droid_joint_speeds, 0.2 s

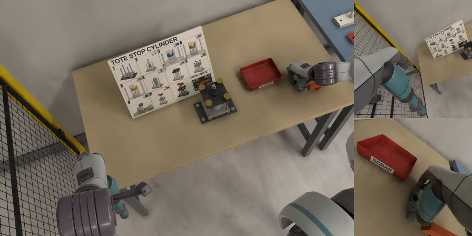R joints 73 67 -74 121 26 -67 79, 631 -310 -1, 0 0 -100, 98 -22 0, 11, tips 25 35 133, 27 78 135, 8 55 83. L joints 42 84 43 114 93 -112 22, 433 551 596, 0 0 -100, -100 0 0, 119, tips 21 14 152, 30 -130 154, 6 -130 154. Torso joints 448. Base. Camera 121 445 1350, 44 -14 -89, -52 -85 -12

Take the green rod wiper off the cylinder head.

[0.00, 0.00, 0.00, 0.00, 0.01, 0.00, -0.01, 0.90, 0.004, -0.012, 0.004, 0.000, 0.012, 0.000, 0.000, -0.006, 0.006, 0.00, 0.00, 0.00, 0.00, 0.00, 0.00, 0.00, 0.00, 0.000, 0.000, 0.000, 0.000, 0.000, 0.000, 0.000, 0.000, 0.000, 0.000, 0.000, 0.000, 0.00]
